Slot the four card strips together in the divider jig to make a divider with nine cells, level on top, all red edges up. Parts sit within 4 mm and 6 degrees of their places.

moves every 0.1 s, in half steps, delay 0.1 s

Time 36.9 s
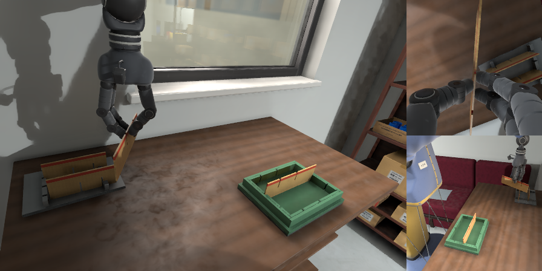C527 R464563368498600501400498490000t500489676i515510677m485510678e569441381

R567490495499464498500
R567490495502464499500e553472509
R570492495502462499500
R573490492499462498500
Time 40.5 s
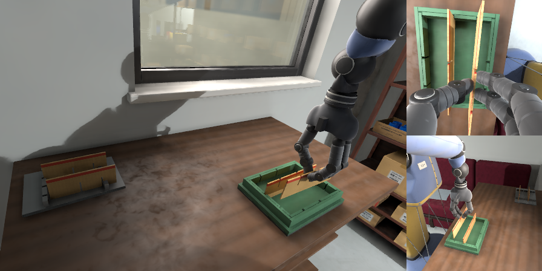C527 R581581365501600497553497416000t500489676i515510678m485509678e674454400

R499512496501500502500
hold
R499502496
R500500497
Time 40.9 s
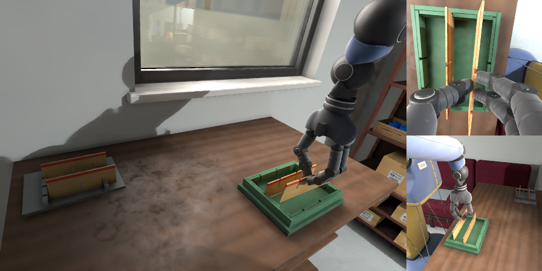C527 R580583365500600498553498416000t500489676i515510678m485509678e674456401

hold
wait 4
R497496497
hold
hold
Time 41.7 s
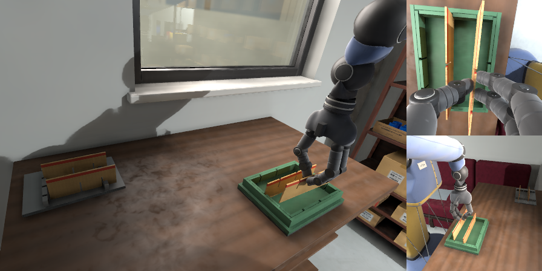C527 R580583365500600498553498416000t500489676i515511678m485509678e674456401

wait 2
R499500496t500506498i500494498
R499500496500498497500
R500500497499498496500
R499502498497498497500
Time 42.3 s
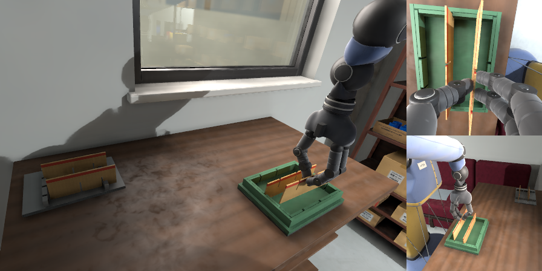C527 R580583365501600497554497416000t500488676i515510678m485509678e673456401

R499502498497498497500
R500502497
R499502496500498497500
hold
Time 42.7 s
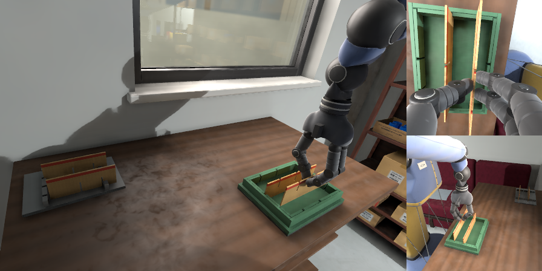C527 R581584365503600496555494417000t500488676i515510678m485509678e670456402

hold
hold
R500498497
R500500497500502500500
R499500496500504500500
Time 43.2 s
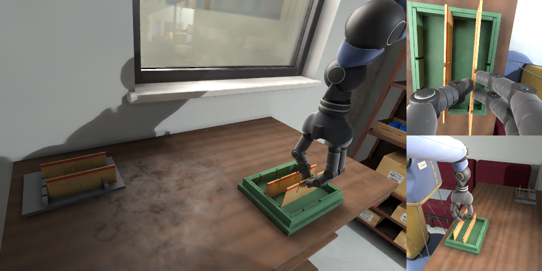C527 R581585365504600496555494417000t500488676i515510678m485509678e670456402

hold
hold
R499500498
hold
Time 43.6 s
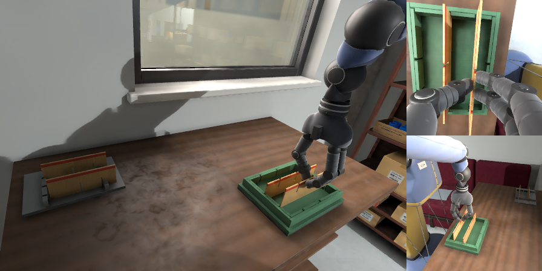C527 R580585365504600496554494416000t500488676i515510678m485509678e670456403

R500502497
R499502496
hold
hold
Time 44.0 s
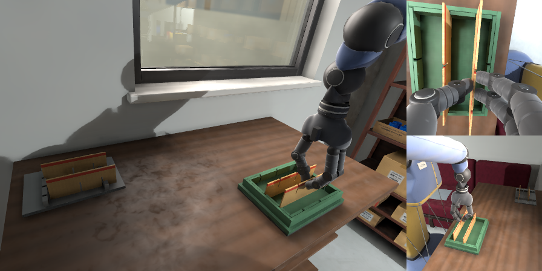C527 R580586365504600496554494416000t500488676i515510678m485509678e669457403

R499500498501500502500
hold
R500502497
hold
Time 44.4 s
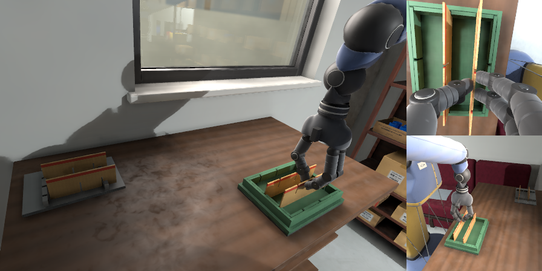C527 R580586365504600496554495416000t500488676i515510678m485509678e670457403

R500502497
R499506498
R499508498
R500508497
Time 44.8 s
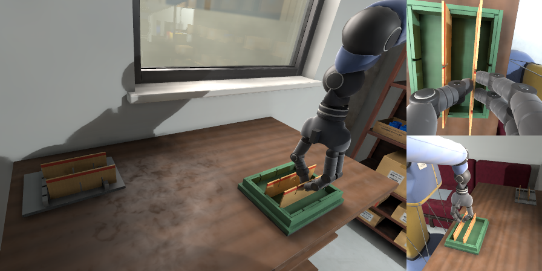C527 R580588365504600496554495416000t500488676i515510678m485509678e669458404

R500510497
R500510497
R500508497
R500506497e504504502
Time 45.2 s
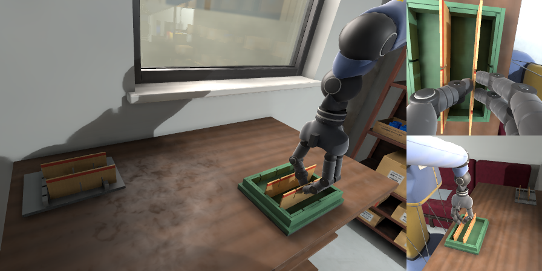C527 R580591365504600496554495416000t500488676i515510678m485509678e668460405

hold
R499500496
hold
hold
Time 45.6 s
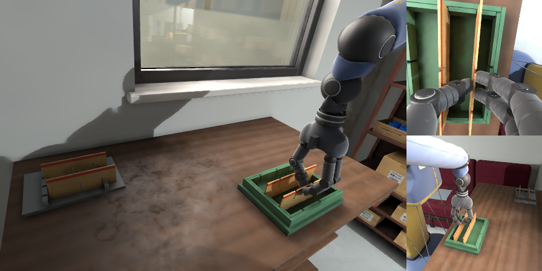C527 R581591365504600496554495416000t500488676i515510678m485509678e668460405

hold
Rt500503499i500497499m500497499
Rt500499500i500499500m500499500
Rt500498500i500502500m500502500
Rt500497500i500503500m500503500
Rt500497500i500505500m500505500
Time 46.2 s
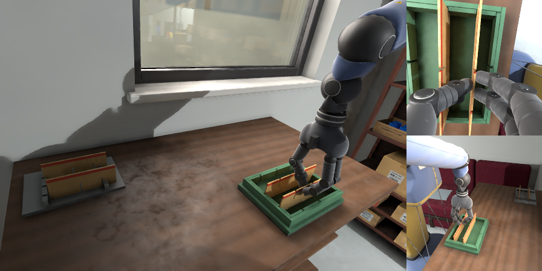C527 R581591365504600496554495416001t500487677i515510678m485510678e668460405

Rt500494500i500507500m500507500
Rm500506500
hold
hold
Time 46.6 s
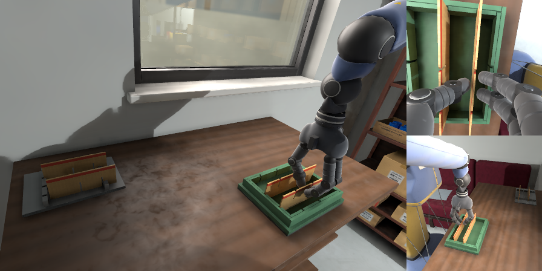C527 R580592365504600496554495416012t500482677i515517678m485516678e668460405

Rm500501500
R499496498
R499490498
R500484497
R500480497
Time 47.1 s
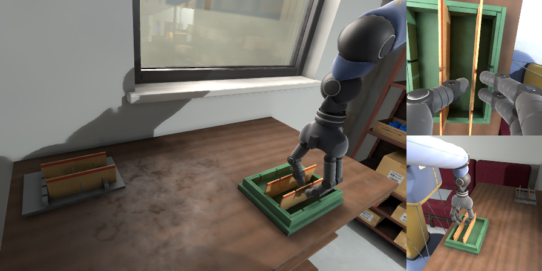C527 R580590365503600496554495416015t500480677i515518678m485518678e669459404

R500476497
R500474497
R500472497
R499468496
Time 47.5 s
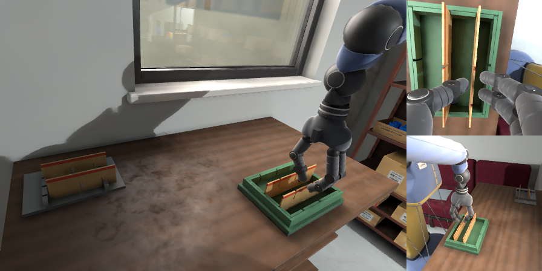C527 R581586365503600496554495416015t500480677i515518678m485518678e671457402

R497474497
R497486497
hold
hold
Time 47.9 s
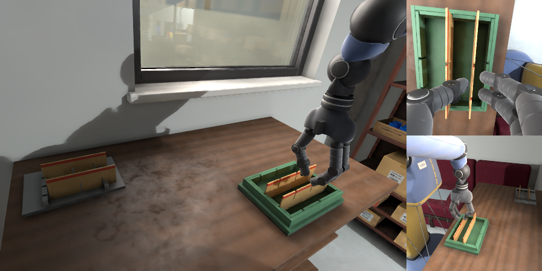C527 R580582365503600496554495416015t500480677i515518678m485518678e672455401

R499496498
R497492497e507496496
R495486497
R489482496
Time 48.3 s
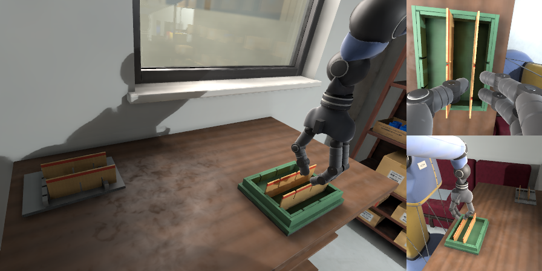C527 R580581365503600496554495416015t500480677i515518678m485518678e671453401

R479480497
R472480495
R465480496
R459480496
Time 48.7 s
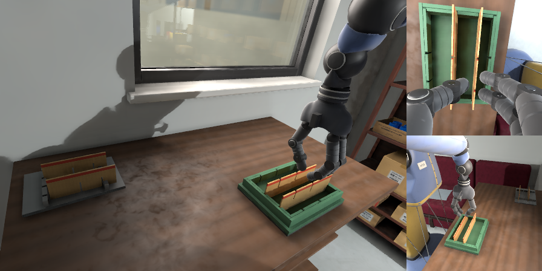C527 R576577365504600496554495416015t500480677i515518678m485518678e668451401

R452482494501500502500e463484500
R445482495
R439482494
R434484494e444486503
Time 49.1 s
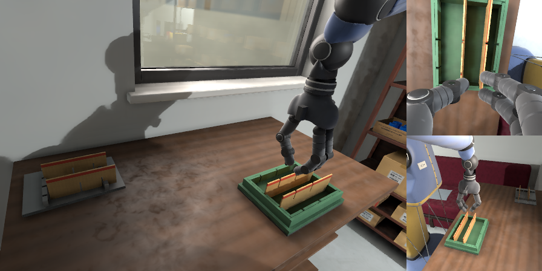C527 R564573365503600497554496416015t500480677i515518678m485518678e654446401

R429484495
R425482493
R421484492e432488498
R418488492501500502500
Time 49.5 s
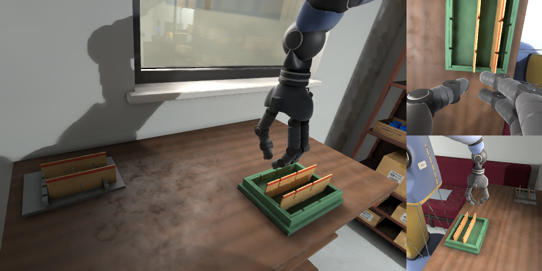C527 R548570364503600497554495416015t500480677i515518678m485518678e638442400

R413490491
R408490492e424496495
R406492492501502504500
R404492491
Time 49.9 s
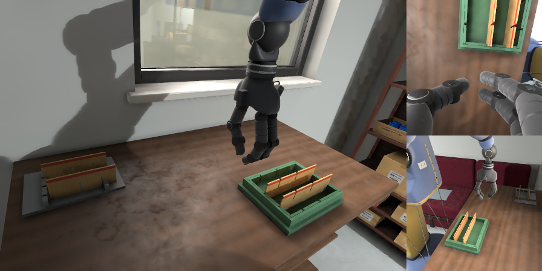C527 R531569363503600497554496416015t500480677i515518678m485518678e624440399

R406494492501500502500e416500486
R403496492
R400498492
R401500493503500503500
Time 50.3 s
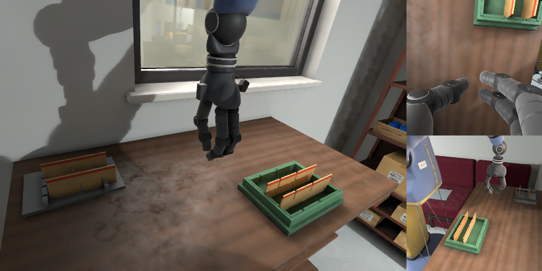C527 R507568362503600497554496416015t500480677i515518678m485518678e599440394

R401502493e419510477
R403502492
R403502492
R406504492e423516472
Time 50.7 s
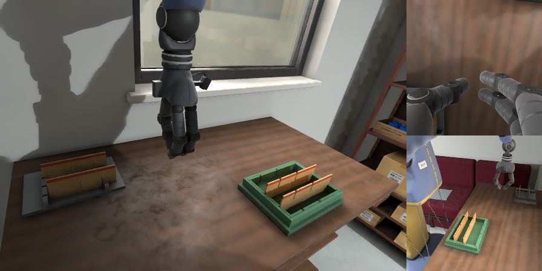C527 R486569361502600498554497416015t500480677i515518678m485518678e580443389

R407506491
R408506492503500503500
R411510492
R416512491
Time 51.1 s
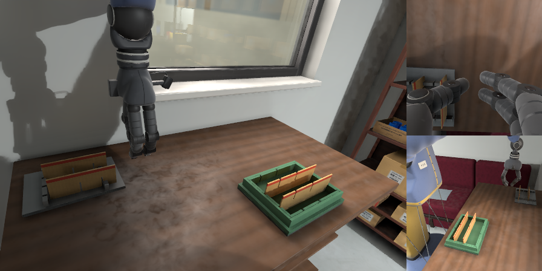C527 R467570360502600498554497416015t500480677i515518678m485518678e567445383

R420512493503500503500e433522463
R424514492
R428516491
R432516493
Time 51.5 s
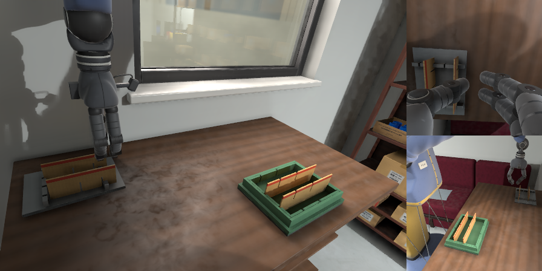C527 R449573359502600499554498416015t500480677i515518678m485518678e552450374

R439516494
R447518493503500503500
R452520494
R459520493
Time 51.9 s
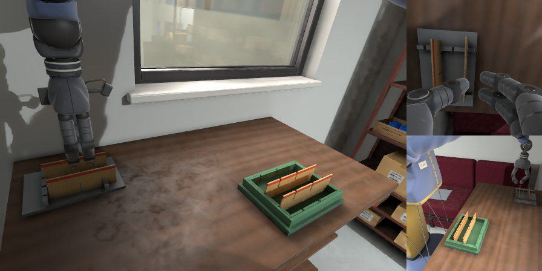C527 R434578358501600499554499416015t500480677i515518678m485518678e538458366

R468520494
R475520495
R482518497
R490514498
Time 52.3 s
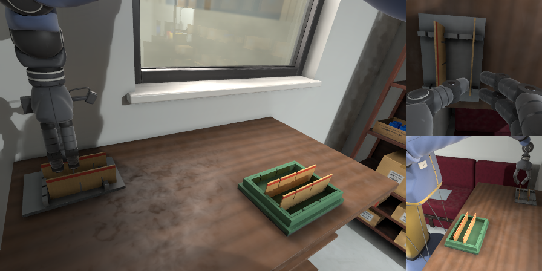C527 R428582357501600499554499416015t500480677i515518678m485518678e533462363

R493510498501502502500
R497506497
hold
hold
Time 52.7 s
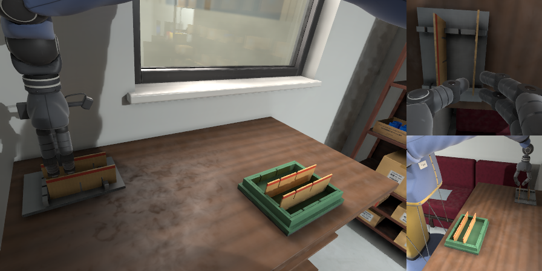C527 R426585357500600500553500415015t500480677i515518678m485518678e532464362

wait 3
R502498499
R503498500
hold
hold
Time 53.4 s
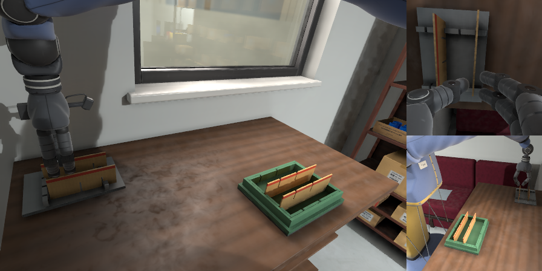C527 R426585358500600500553500415015t500480677i515518678m485518678e532464362

hold
R500500497
R500504497e495504497
R502508499
R500512497
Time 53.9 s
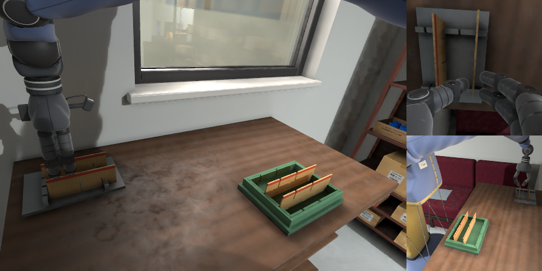C527 R426587358500600500553500415015t500480677i515518678m485518678e532464362

R500518497
R502520499
R502520499
R500520497
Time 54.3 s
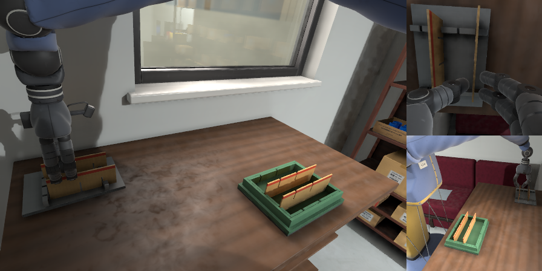C527 R426591358500600500553500415015t500480677i515518678m485518678e531467363

R500518497
R502514499
R502508499
R502504499
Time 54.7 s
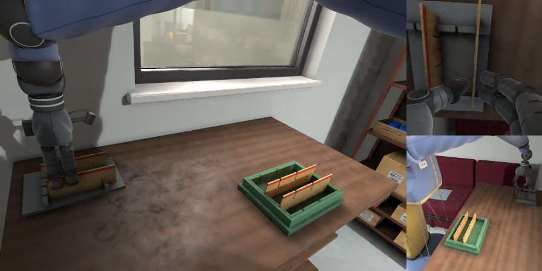C527 R426595357500600500553500415015t500480677i515518678m485518678e530469363

hold
Rt500504500i500496500m500497500
Rt500505500m500496500
Rt500505500i500496500m500496500
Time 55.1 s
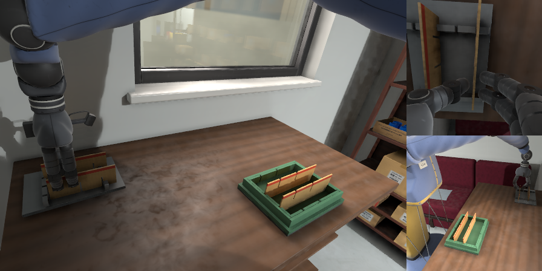C527 R426595357500600500553500415013t500482677i515517678m485517678e530470364

Rt500505500i500495500m500496500
Rt500505500m500496500
Rt500505500i500495500m500496500
Rt500505500i500495500m500496500
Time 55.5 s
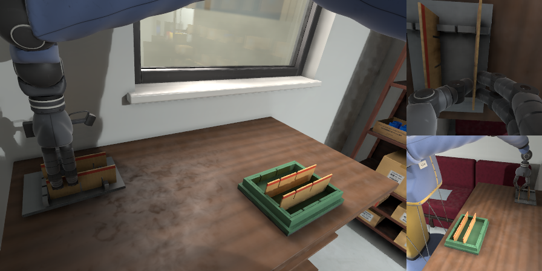C527 R426595358500600500553500415001t500488677i515512678m485512678e530470364

Rt500501500i500499500m500499500
Rt500505497i500497498m500497498
Rt500509495i500494497m500494497
Rt500512494i500491496m500492496
hold
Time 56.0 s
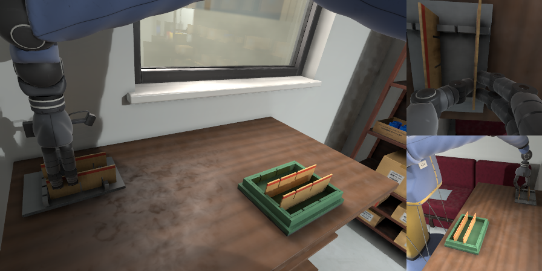C527 R426595358500600500553500415000t500490676i515511678m485511678e530470364

Rm500492497
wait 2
R502496499
R502492499
R500486497
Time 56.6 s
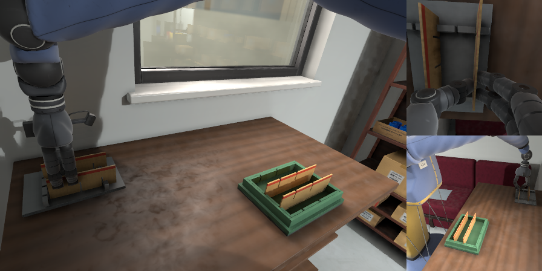C527 R426595358500600500553500415000t500490676i515511678m485511677e530469364

R500482497
R502478499
R503474497
R502470496
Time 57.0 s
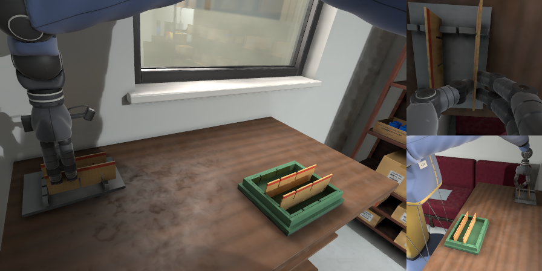C527 R426591357500600500553500415000t500490676i515511678m485511677e531467363

R500468497
R499466498
R500464497
R502464499
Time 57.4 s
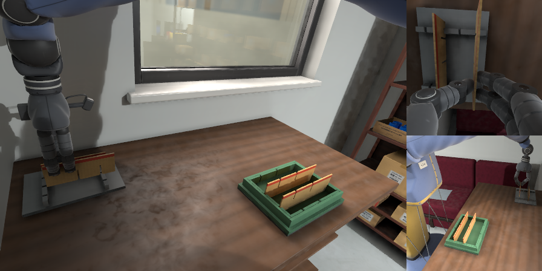C527 R426584357500600500553500415000t500490676i515511678m485511677e532463362

R502468499
R502470499e501484489
R502472499
R502482499
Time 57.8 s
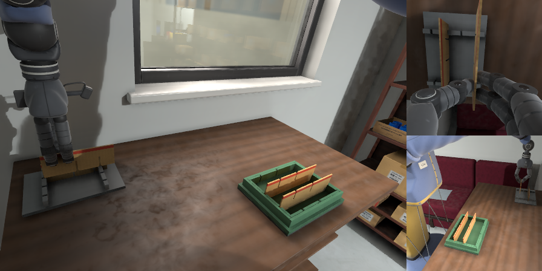C527 R426577357500600500553500415000t500490676i515511678m485511677e533458361

hold
hold
hold
R503494497500502500500
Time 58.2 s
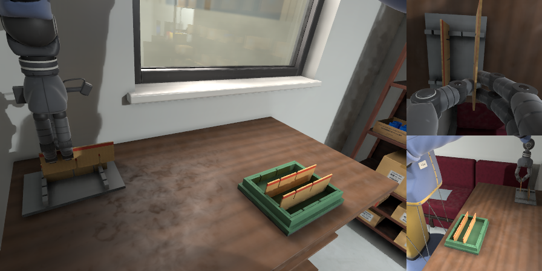C527 R426577357500600500553500415000t500490676i515511678m485511677e533458360

R506492498500504500500
R510490499500508500500
R514488501500514500500
R523486502500516500500
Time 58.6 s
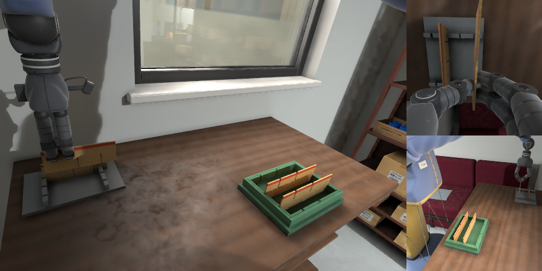C527 R428575358500600500547500412000t500490676i515511678m485511677e535457362

R528484502500516500500
R534482502499518498500
R541484504499518498500
R545484503500518500500
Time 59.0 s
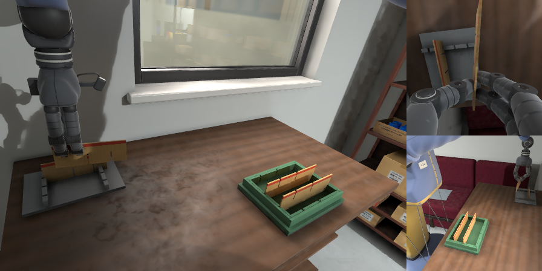C527 R435572359500600500535500406000t500490676i515511678m485511677e542455368

R552484505499520498500
R556484507499522498500
R561484506499522498500
R566484506499522498500e551490538
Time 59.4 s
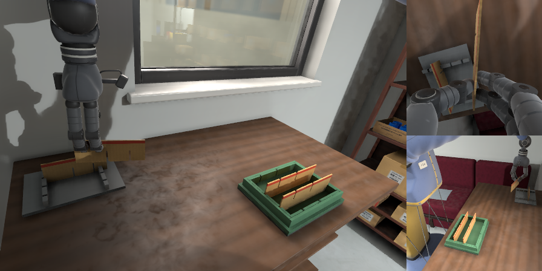C527 R446570360500600499522499402000t500490676i515511678m485511677e550454375

R570484508499522498500
R576484508499522498500
R579488508499524498500t500510496i500491496
R579488508497524497500
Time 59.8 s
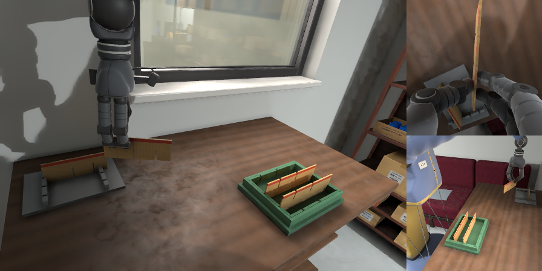C527 R464566363499600499502499400000t500490676i515511678m485511677e568451387

R579490508497524497500e564494531
R582492508499524498500e568468517
R584490509499526498500e574470518
R587490509499526498500
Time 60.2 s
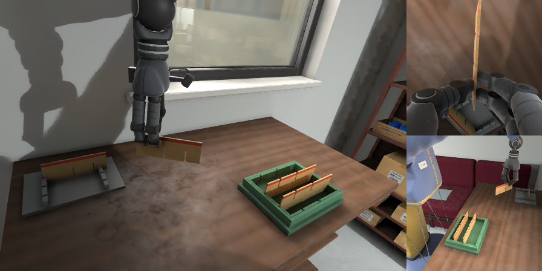C527 R480565365500600498486498401000t500490676i515510678m485511677e580448391

R589496510499524498500
R588496513497524497500e580504531
R587496512497526497500
R586496507499524498500
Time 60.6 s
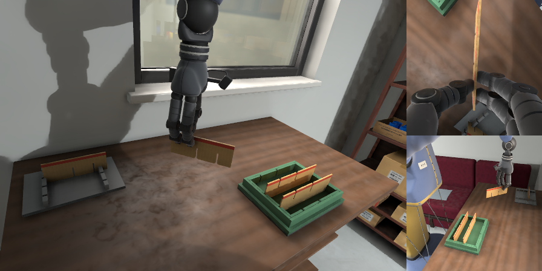C527 R500564368499600497467497406000t500490676i515510678m485511677e599446398

R586498507499524498500
R587500512499524498500e587510520
R584502511499524498500
R581502511499524498500
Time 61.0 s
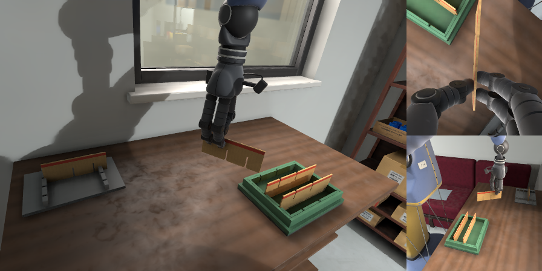C527 R521565370498600497448496415000t500490676i515510678m485511677e623449404

R579502511499524498500
R573504508499522498500e576512508
R570506508499520498500
R565508507500520497500
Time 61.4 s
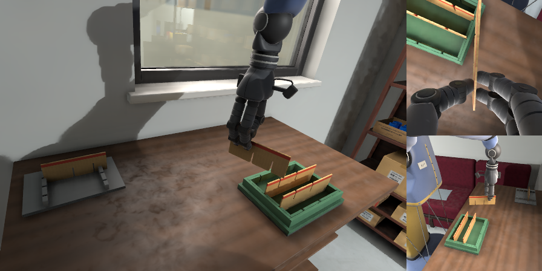C527 R538566373497600496434495425000t500490676i515510678m485511677e641451405

R562510507500520497500
R556510507500520500500
R551512506500520500500e562520501
R546514505499518498500
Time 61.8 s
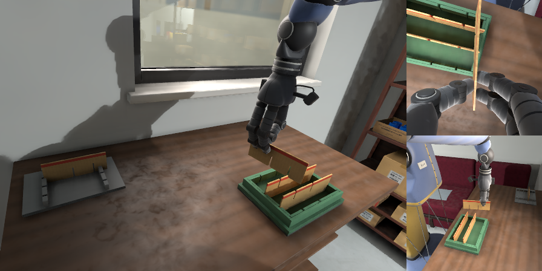C527 R551569375497600496423495436000t500490676i515510678m485511677e654456406

R538514504499516498500
R531514502500516500500
R527516503502514499500
R518514503502510499500
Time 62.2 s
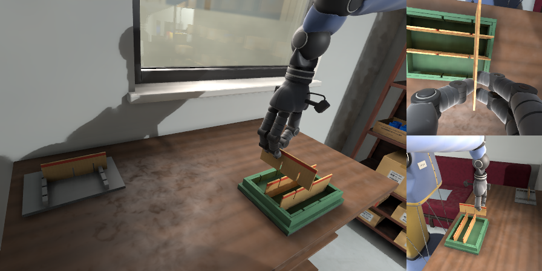C527 R558573376497600496416495446000t500490676i515510678m485511677e662460406

R511512501
R507508499500502500500
R504504499
R503500497
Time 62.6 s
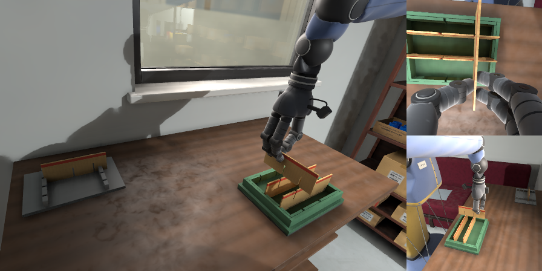C527 R560575377497600496415495448000t500490676i515510678m485511677e664462407

hold
hold
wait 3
R497498497
R496498495
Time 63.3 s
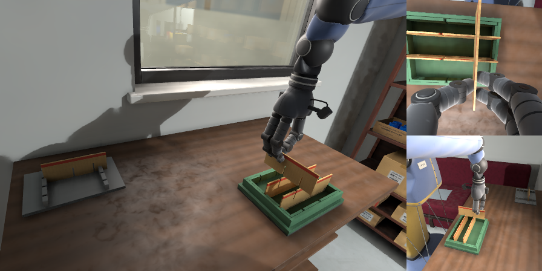C527 R560575377497600496415495448000t500490676i515510678m485511677e664462407

hold
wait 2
R500498497
R500500497e507500499
R499504496
